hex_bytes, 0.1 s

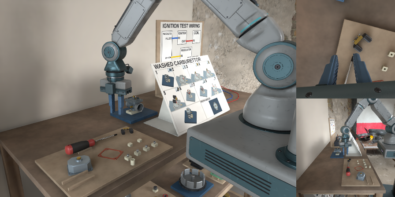R -120 308 843, 0 100 1, 90 1 -44, 26. Base. Camera 407, 0 30 96, 100 0 0

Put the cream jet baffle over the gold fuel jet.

71A8B782D804802762C39800800800
